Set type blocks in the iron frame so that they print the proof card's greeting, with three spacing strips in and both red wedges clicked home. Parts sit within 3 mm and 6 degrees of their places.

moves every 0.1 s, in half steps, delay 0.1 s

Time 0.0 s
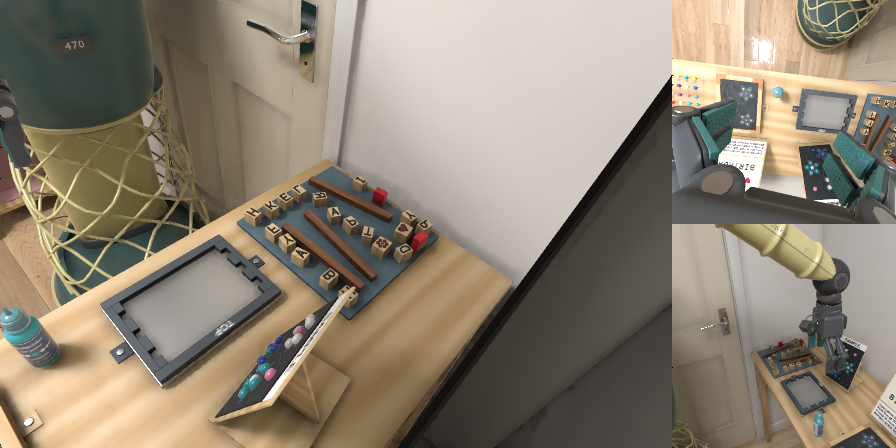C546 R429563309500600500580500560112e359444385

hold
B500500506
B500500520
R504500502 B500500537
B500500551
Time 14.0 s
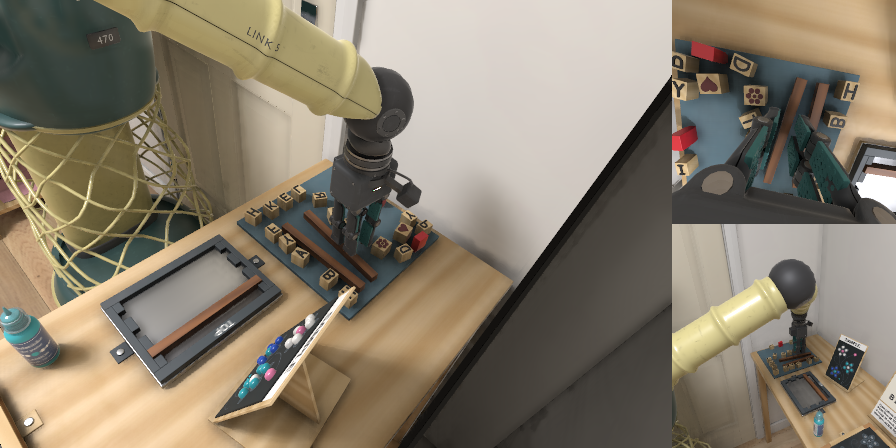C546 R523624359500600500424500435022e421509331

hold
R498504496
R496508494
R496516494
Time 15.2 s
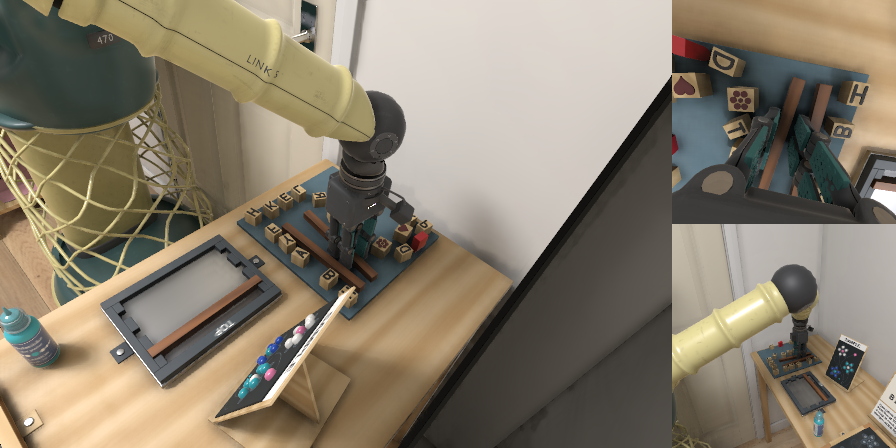C546 R522631357500600500424500435022e422512330

hold
hold
hold
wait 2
R500470502
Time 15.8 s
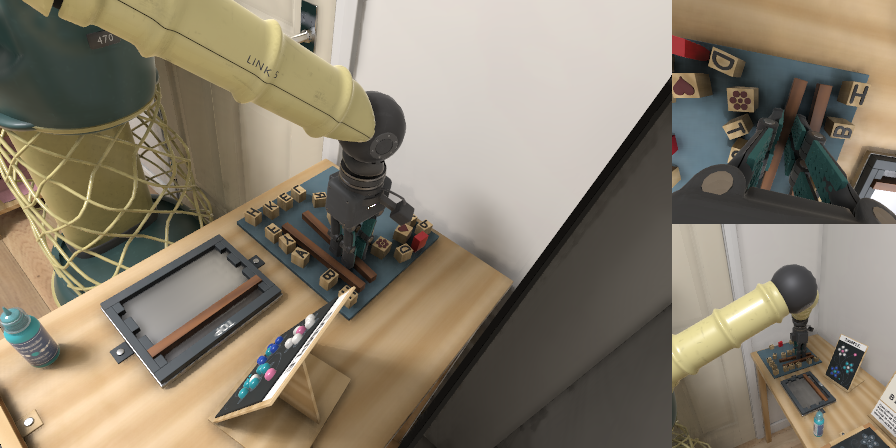C546 R522631357500600500424500435013e422512330

R498442502500502500500
R490442498500506500500e478472497
R478462491500516504500e476476495
R449480475498538508500e468466495
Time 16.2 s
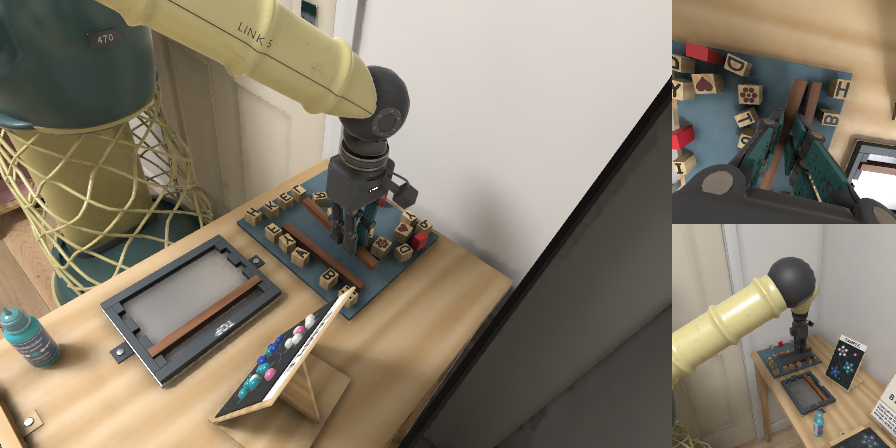C546 R521622357500600500423500437013e419507330

R419488462496558510500e454454495
R393490449498572512500e438450488
R380492439500582516500e430454484
R376498432501586518500e425464478
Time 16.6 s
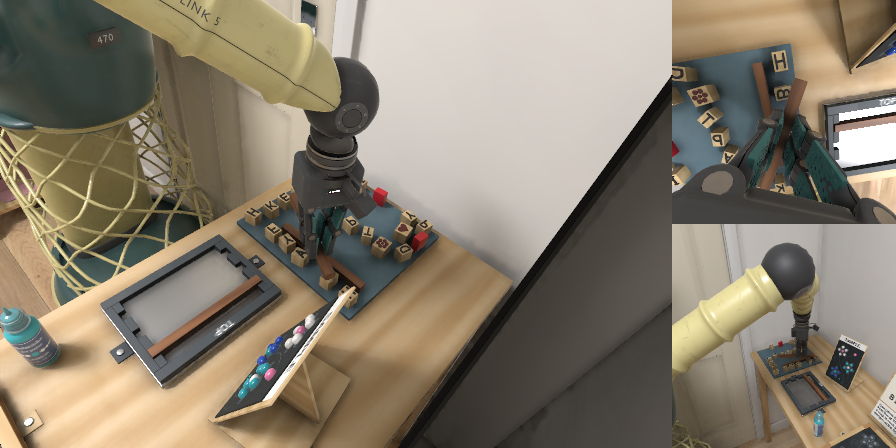C546 R505619349494600499404494471013e409498328

R378504432503586518500e423474474
R380512435505584518500e421484470
R386520441508580516500e423494466
R405528451508566512500e435504468
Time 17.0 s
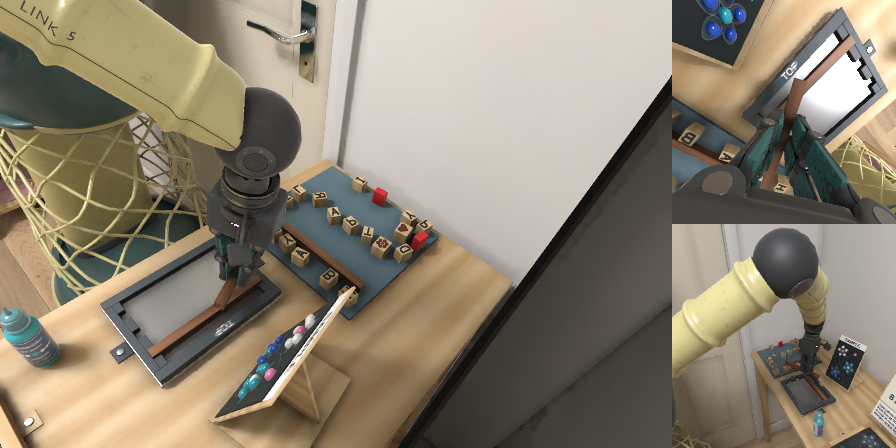C546 R479620335484598509407482533013e391491323

R429528464506550508500e451508475
R459520481504530506500
R480510491502514502500
R492504498
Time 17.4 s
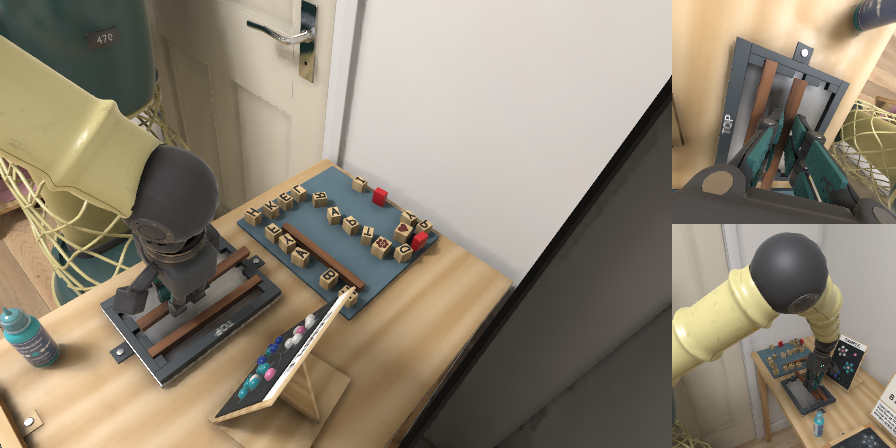C546 R463625327484597520428474564013e380493317

hold
hold
hold
hold
R500504500500502500500
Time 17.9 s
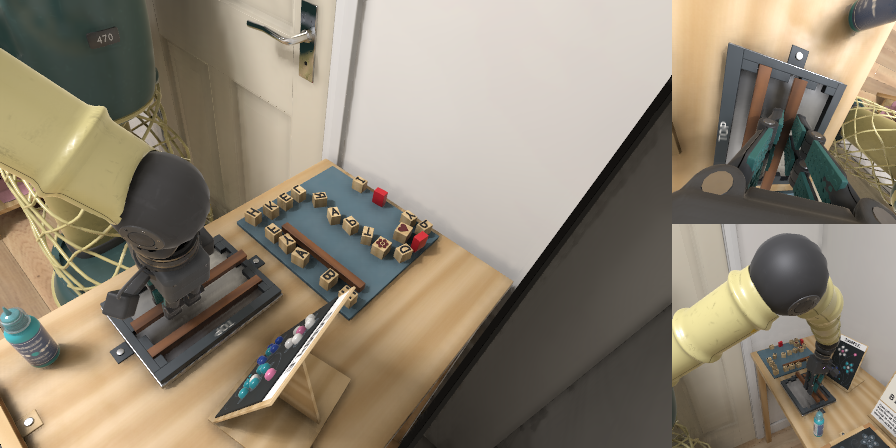C546 R462626326484597521429474566013e379493316

R500510500
R500512500
R500510500
R498506500498500502500
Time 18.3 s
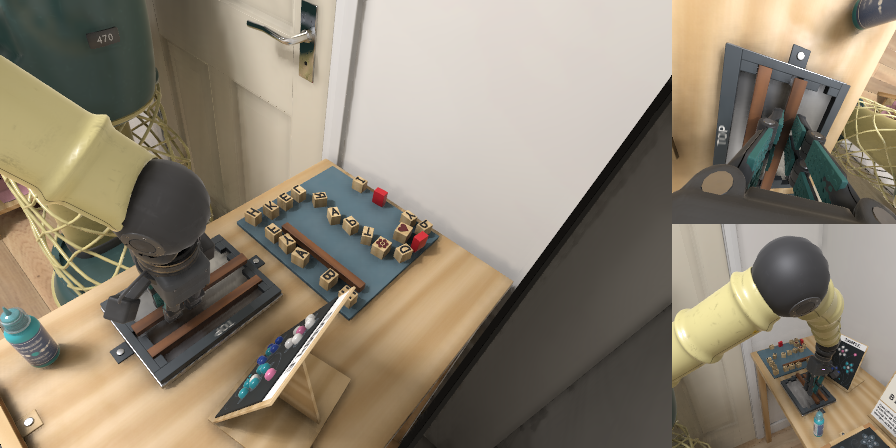C546 R462628326484596521430474566013e380493316

R496502498
R498502500496498502500
R500502500492498500500
R502502500490498498500
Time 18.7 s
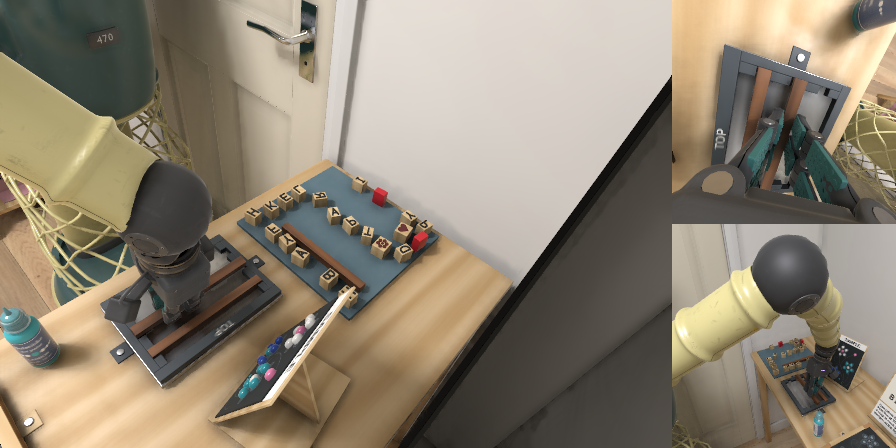C546 R461629326483597519430475566013e381493317

R502502500488500492500
R498506502482500483500
R496506502479500477500
R496508504483500481500
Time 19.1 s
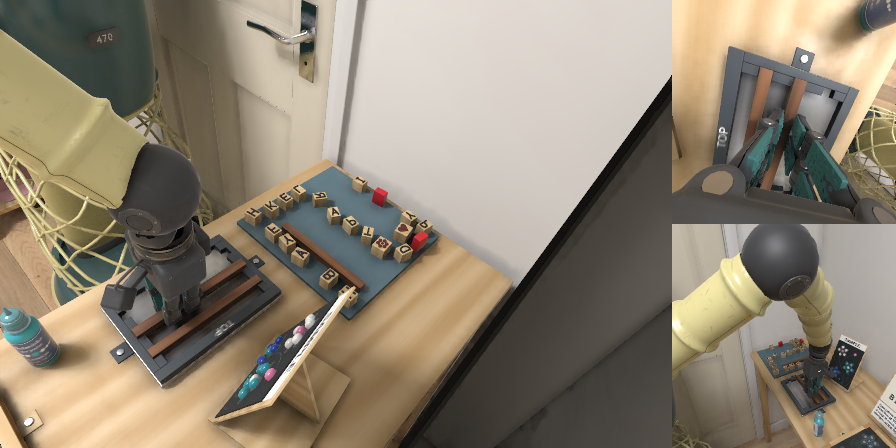C546 R461630326492599508427489568013e382488321

R498506504488500488500
R498504502494500494500
R498500502
hold
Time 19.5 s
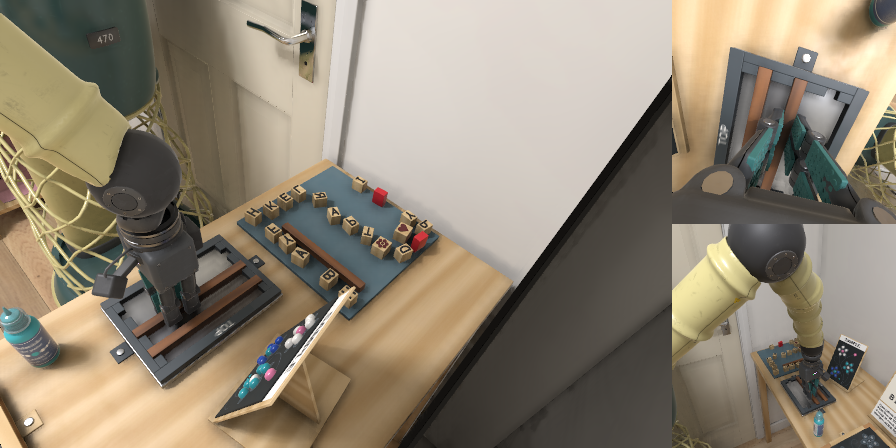C546 R461631327500600500427500568013e383482326

R500502500
hold
hold
R502500500500500500515
R502500500500500500505
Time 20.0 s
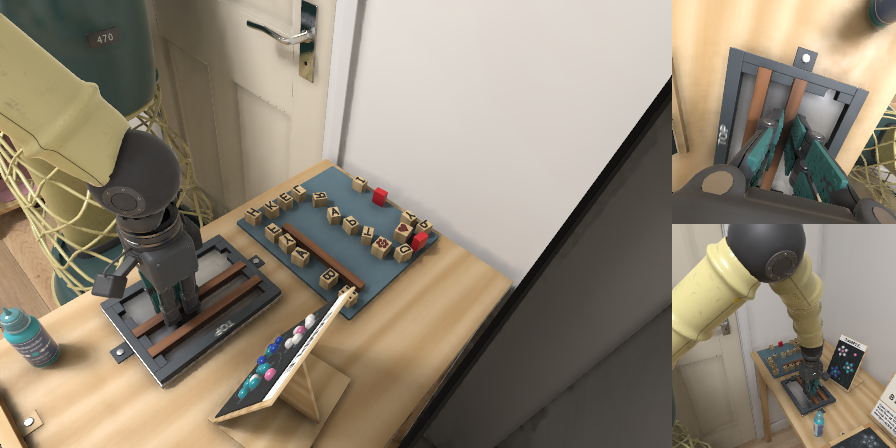C546 R461631327500600500427500568013e383482326

hold
hold
hold
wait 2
R502474500
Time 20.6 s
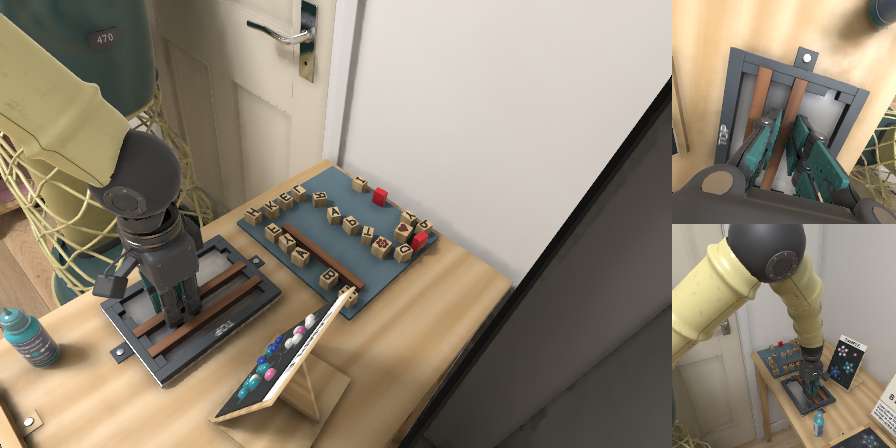C546 R461631327500600500427500568018e383482326

R504450500500502500500e468482503
R510450502500508498500
R520464507502516498515
R548478513506536494500
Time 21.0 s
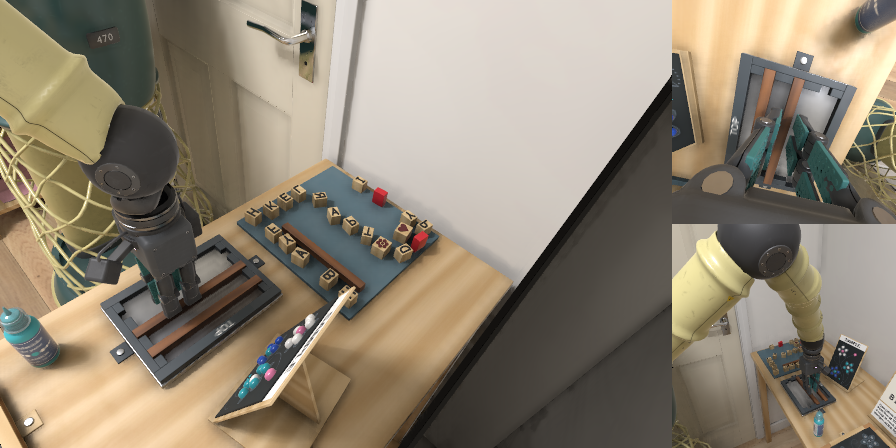C546 R462623327501600500430501571018e379478328

R575484520508560488500
R593490523508578484500
R603494523507586482500
R601498525503586480500
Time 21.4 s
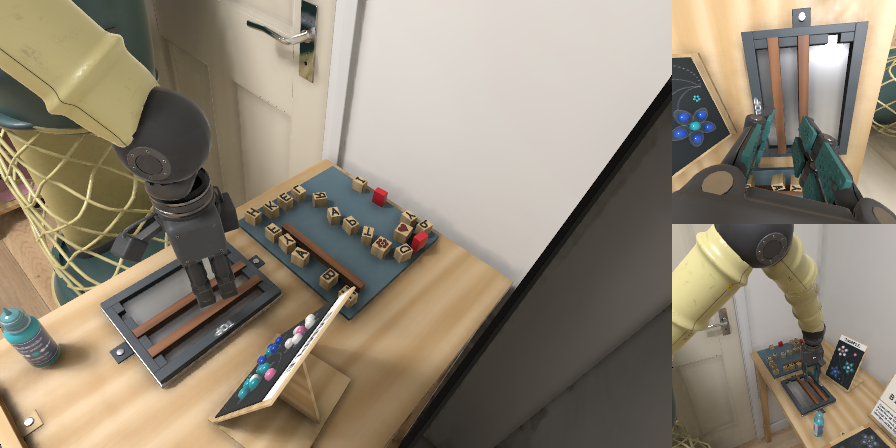C546 R476620330509600503463500593033e387476333

R597498529501582480500
R593498527497578480500e597482605
R591504525495574482500e597496605
R585512522494568484500e599504613
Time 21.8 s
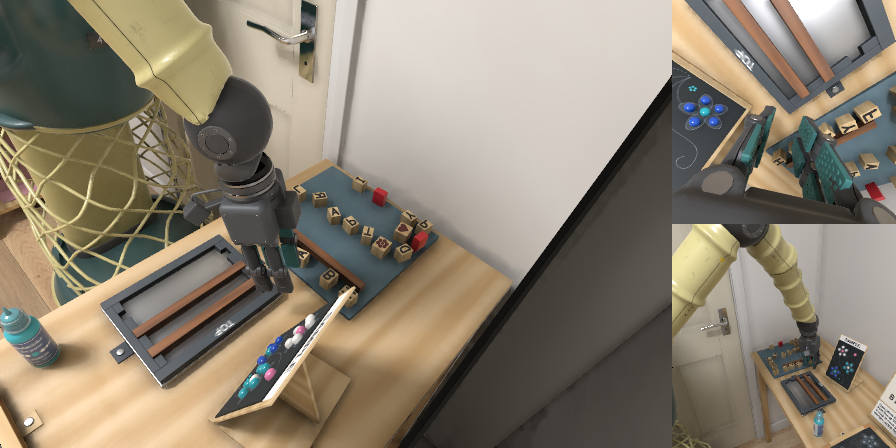C546 R500619336523597492530500595033e413472359

R573514522492558486500e597510619
R553512520492542490500
R530508513496524494500
R514504504498512498500
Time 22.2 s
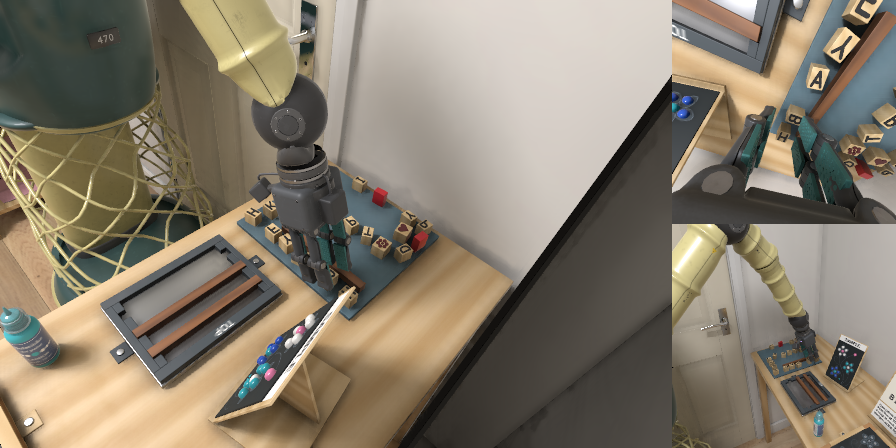C546 R513622340526594480562500579033e427474376

R504502500
hold
hold
hold
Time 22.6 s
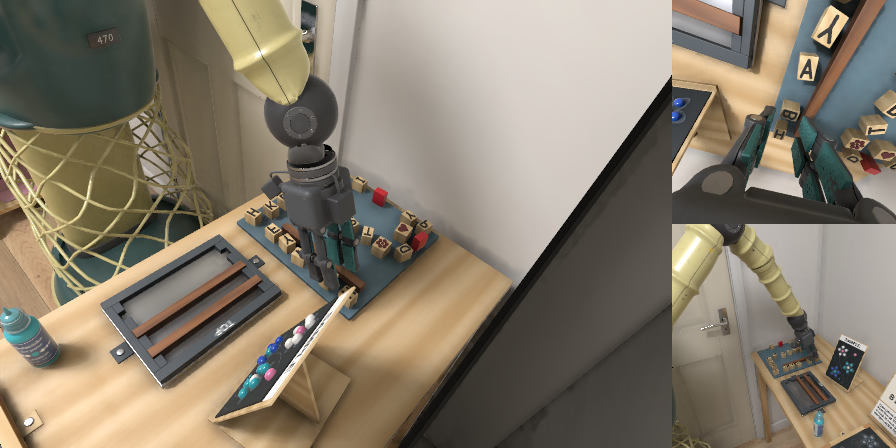C546 R515623341525594478566500575033e430474380

hold
hold
R500504502500498500500
R502510502500496500500
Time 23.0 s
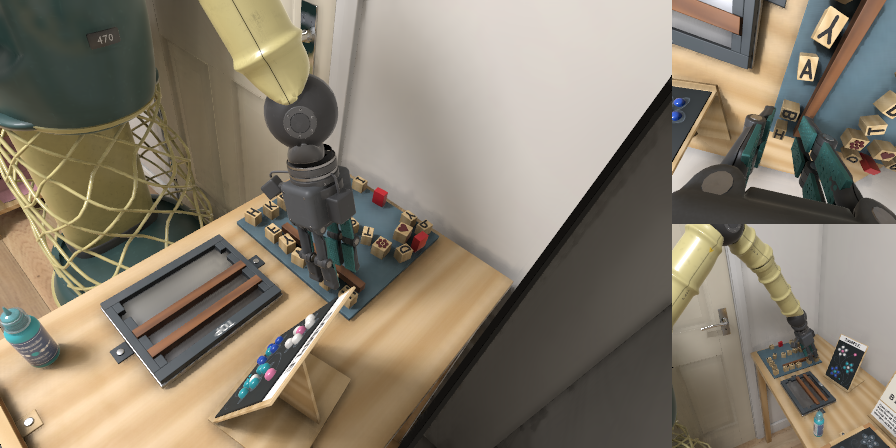C546 R515623341526594478565500576033e430475380

R502516500
R502518500
R502514502
R502508502
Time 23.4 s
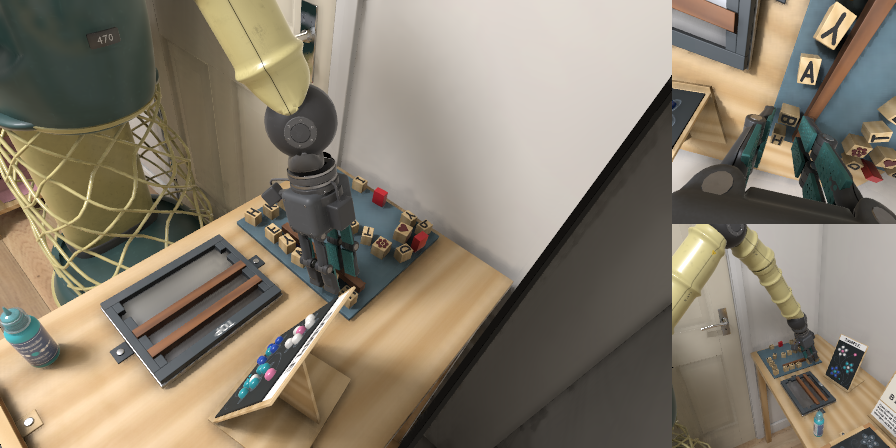C546 R515626341526594478564500577033e431476380

hold
hold
R500500500500500500483
hold
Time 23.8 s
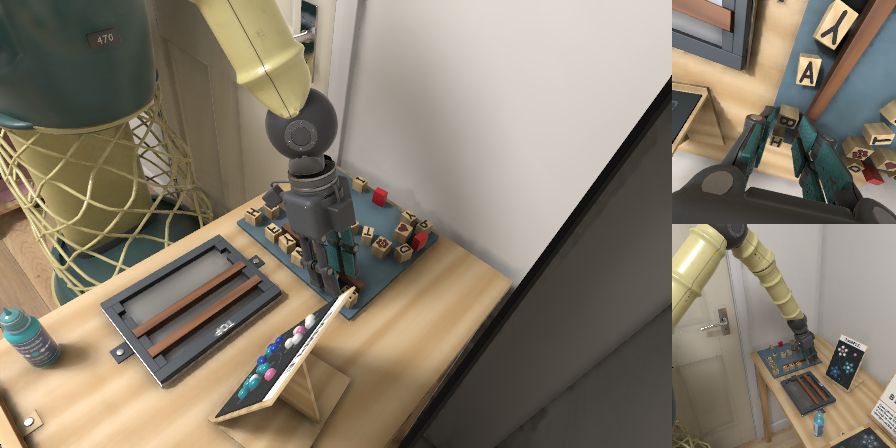C546 R515627341526594478564500577027e432477380

hold
hold
hold
R500498502500500500491
hold
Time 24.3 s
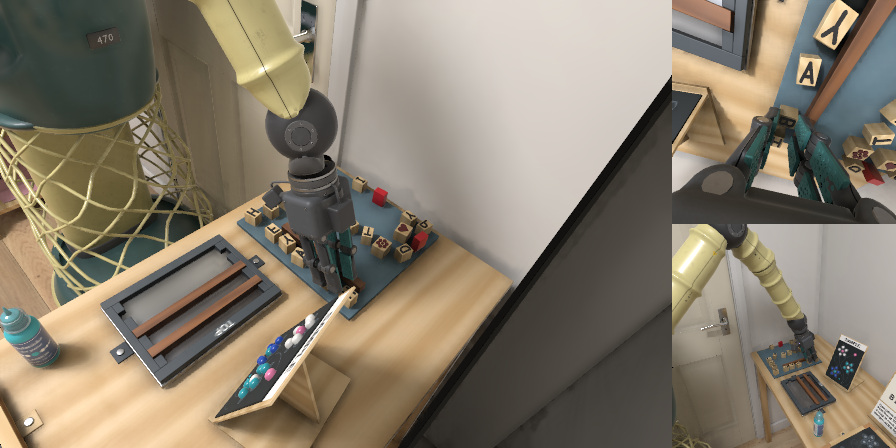C546 R515627341526594478564500577023e432477380

R500500500
hold
hold
hold
R500472502
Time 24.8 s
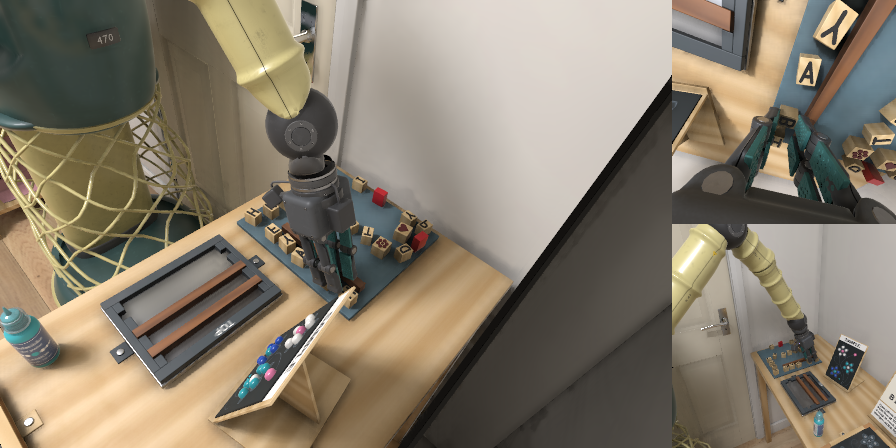C546 R515627341526594478564500577023e432477380

R500448504
R498456502
R494484498500502500500
R494500494
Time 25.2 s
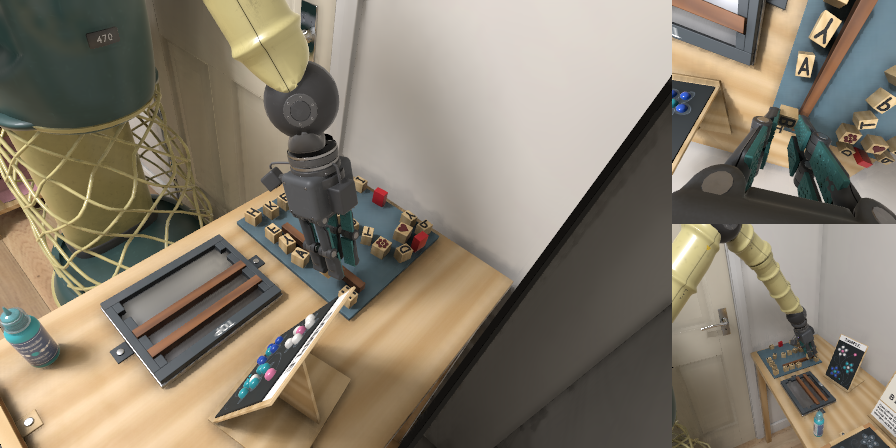C546 R515619342526594478565500576023e428473380

R494500496500502500500
hold
hold
hold
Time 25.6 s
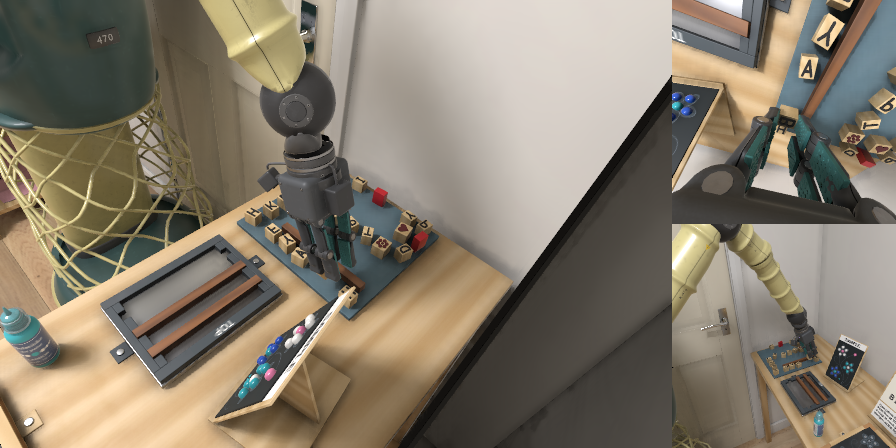C546 R514619341526594478565500576023e427472380

hold
hold
R500510500
R500520498500502500500
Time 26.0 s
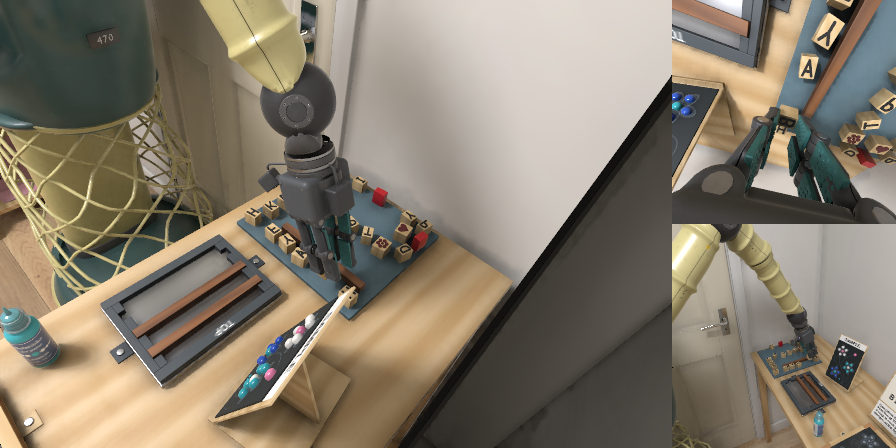C546 R514619341526594478565500576023e427472380

R500526496
R500524498
R500520500
R500514502
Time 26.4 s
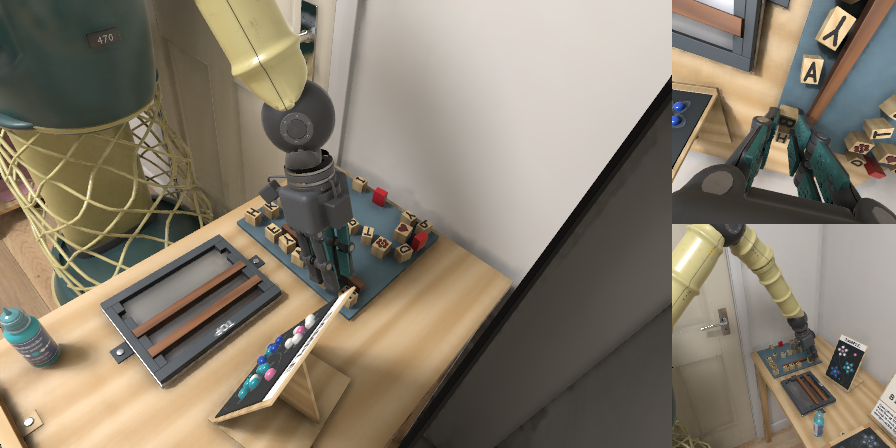C546 R514625340525594477566500575023e430475380

R500510502
R500506502
hold
hold
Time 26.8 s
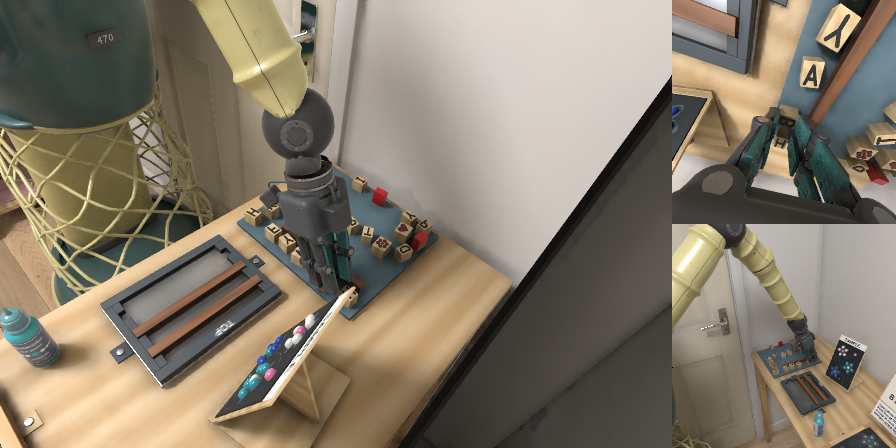C546 R514627341525594477566500575023e432477381

hold
R500500500500500500514
R500500500500500500508
hold
hold
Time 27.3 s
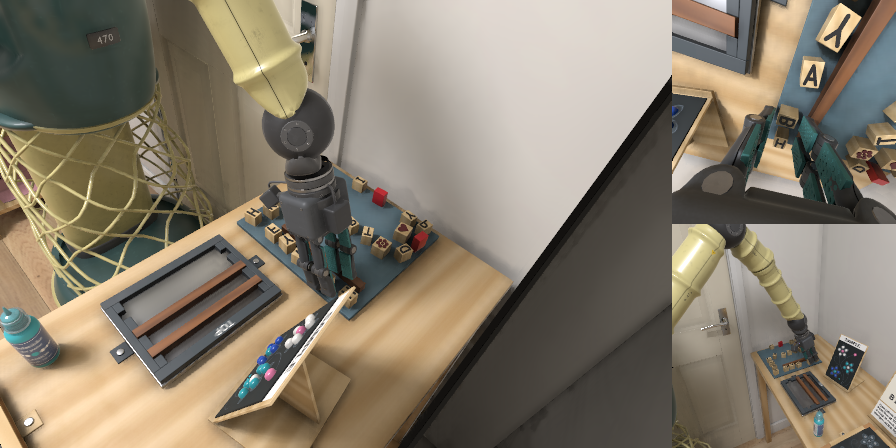C546 R514627340525594477566500575037e432477381

hold
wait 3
R498486502
R498474504
R500468508504500504500
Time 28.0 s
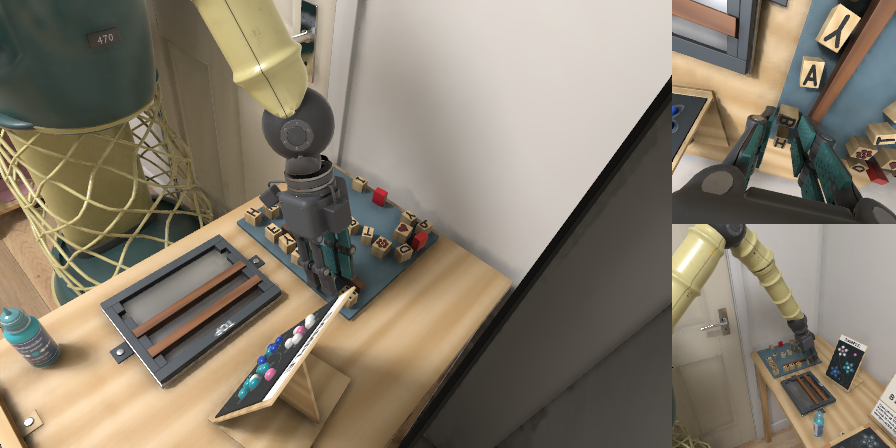C546 R514625341525594477566500575031e431475381

R502474516510500510490
R503488524516502516500e478508441
R505504534521502523500e490528430
R505514538523502527500
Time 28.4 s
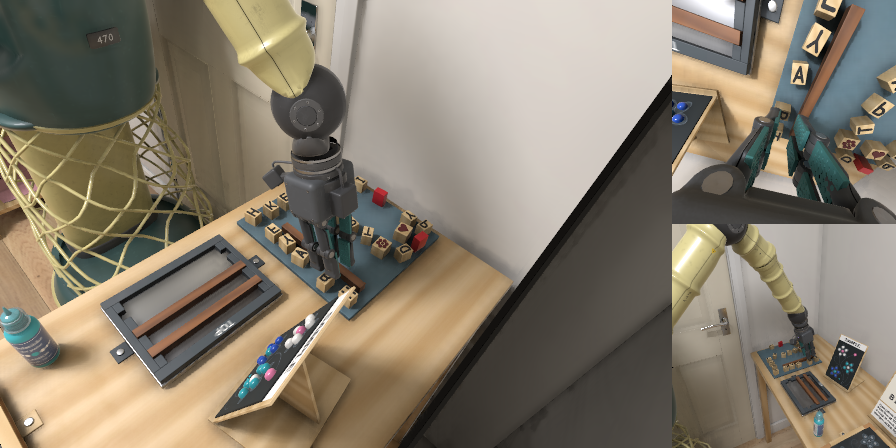C546 R514621344519597483566500575021e427474374

R505520538523502525500
R503518528518500517500
R500510512510500510500
R498504506
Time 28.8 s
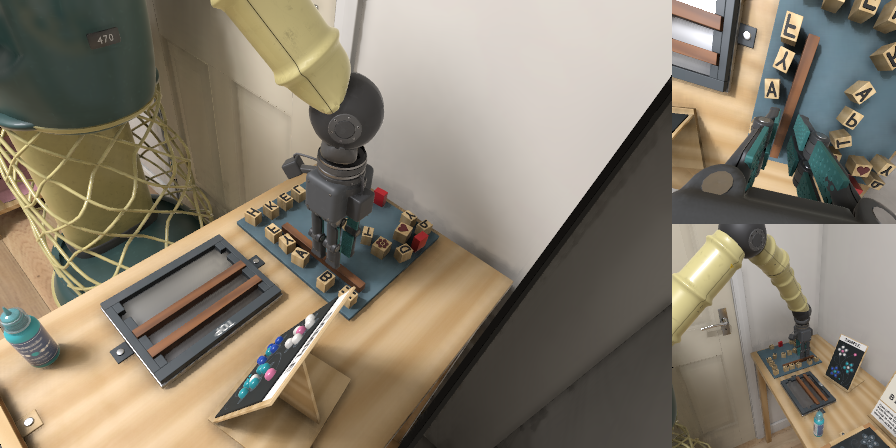C546 R515624351502600498567500574021e428482364

hold
hold
hold
hold
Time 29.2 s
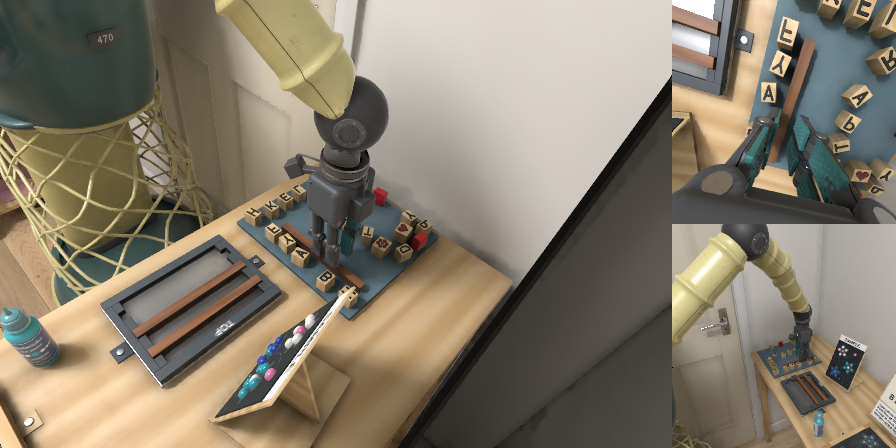C546 R515625352500600500567500574021e429483363

hold
R500504500
R500508500
R500516500
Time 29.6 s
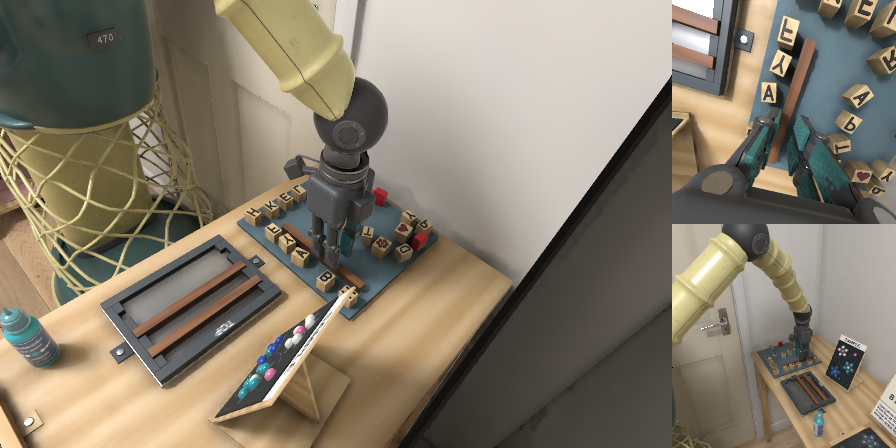C546 R515625352500600500567500574021e429484363

R500520500
R500520500
R500518500
R500512500
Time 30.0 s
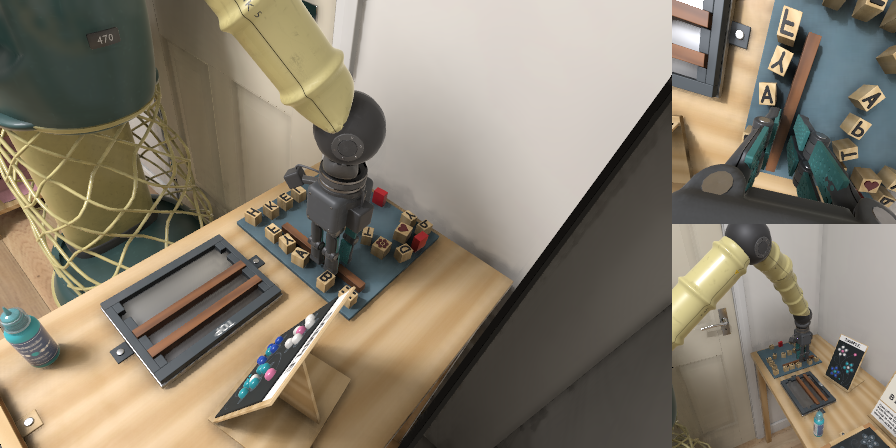C546 R515629352500600500567500574021e431486363

R500508502
hold
hold
R500500500500502500487
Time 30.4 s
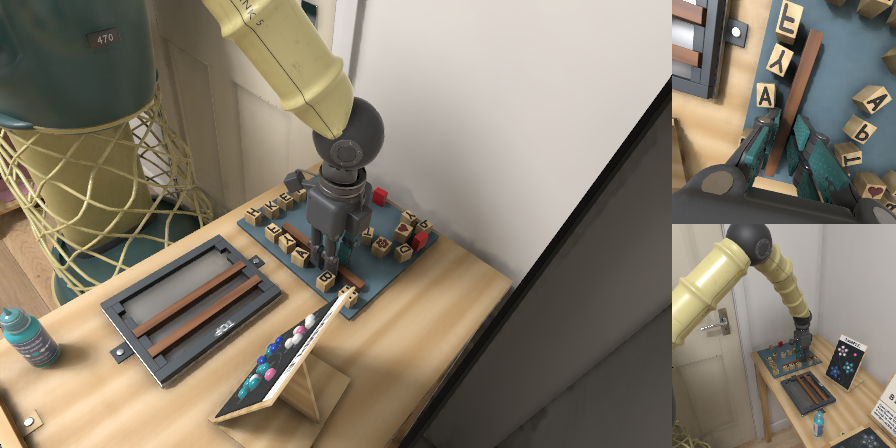C546 R515631352500600500567500574021e432487363

hold
hold
hold
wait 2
R502472500
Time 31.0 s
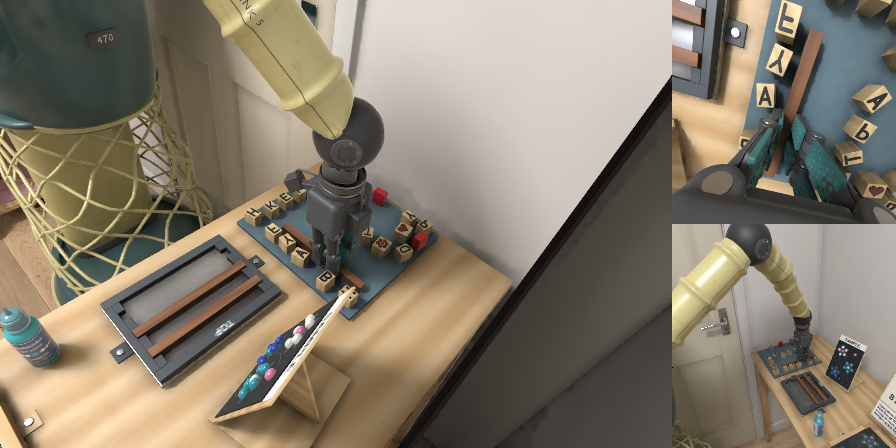C546 R515631352500600500568500573013e432487363

R502448502500498500500
R492446502502492500500
R478462497502484498500
R452478489506462496500e436482440
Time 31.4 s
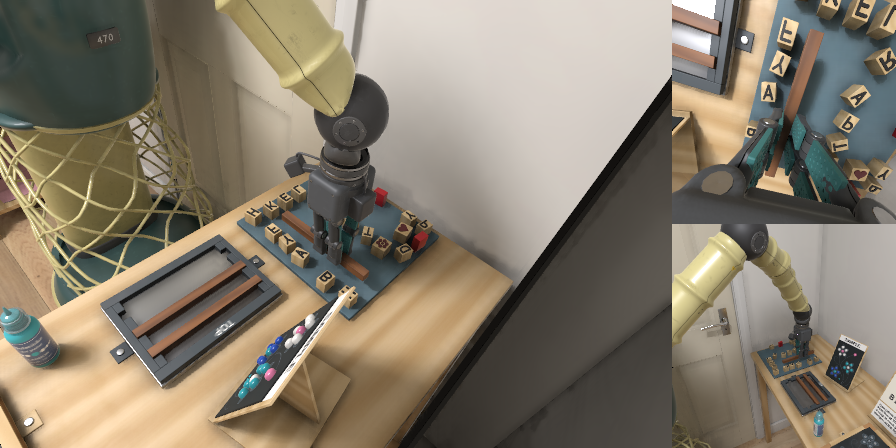C546 R514623352500600500566500575013e428482363

R426484482508440494500e409490405
R407492479512426492500e393502387
R404496481514418494500e387518383
R403498481514414498500
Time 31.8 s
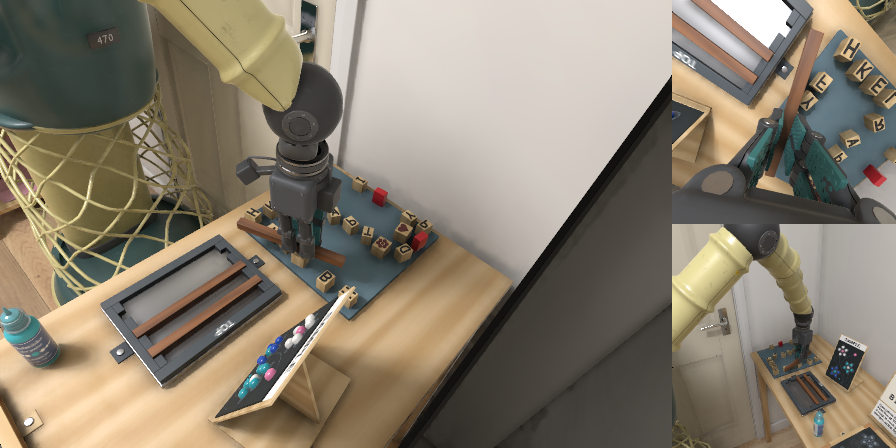C546 R500619349504600506531493595013e410480346

R399498477516414500500
R397504479516414502500
R401514481516416504500
R418524486512426506500e442554438
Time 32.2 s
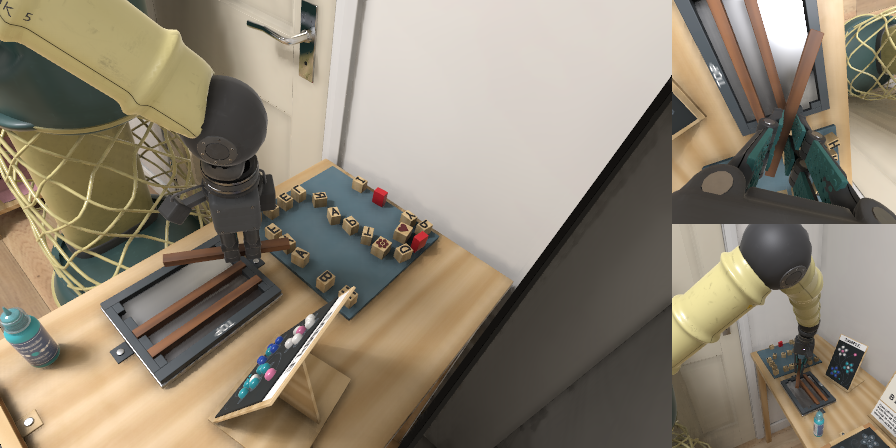C546 R478619344497598517468483593013e386487323

R436526488510442506500
R456524493506462506500
R478514497502480504500
R492506502500492502500
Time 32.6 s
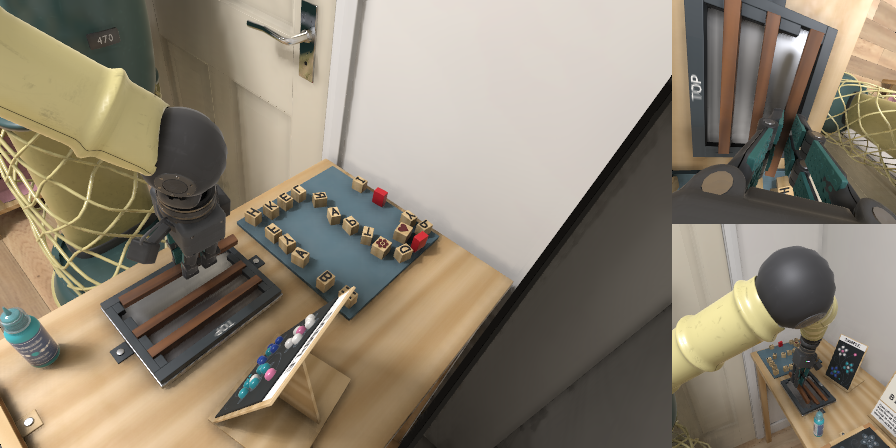C546 R464624341486597521432475569013e377497313

hold
hold
hold
hold
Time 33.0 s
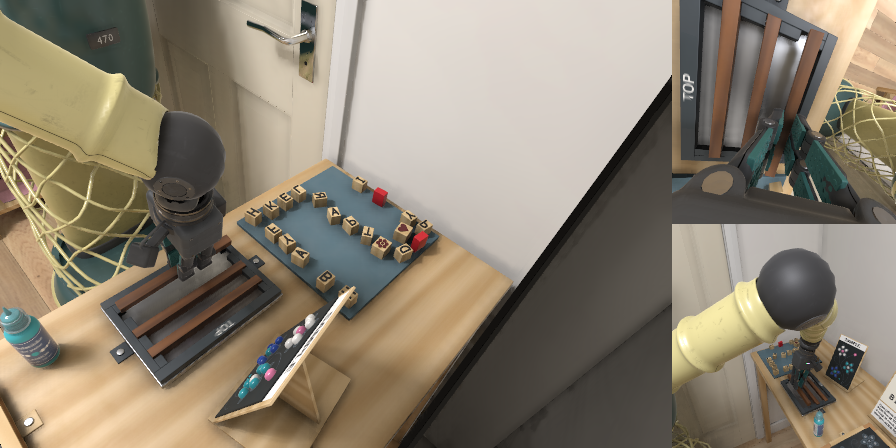C546 R462625341484597521430474566013e377497313

R500502498500498500500
R500506496
R500506496
hold
